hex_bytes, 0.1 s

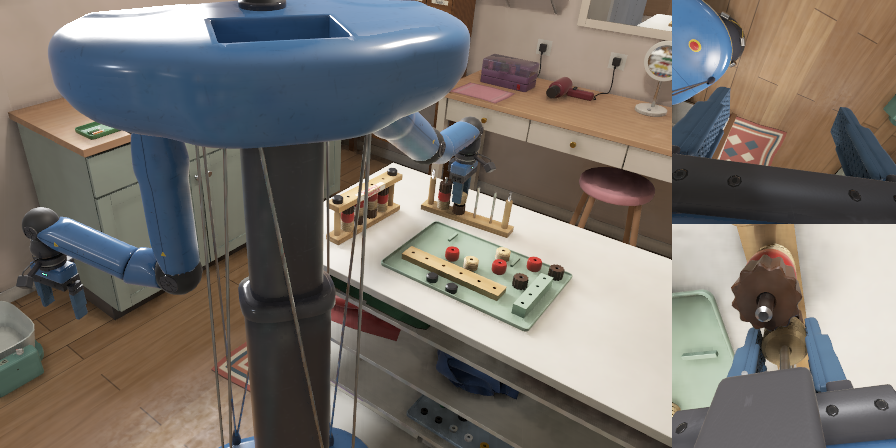R 404 892 1649, 0 100 0, 58 0 82, 39. L -623 904 1103, 0 100 0, -90 0 43, 94. Base. Camera 1768, 1 52 86, 100 -2 0

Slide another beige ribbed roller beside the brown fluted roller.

800802817800800800FEE800800800800800800000800800800
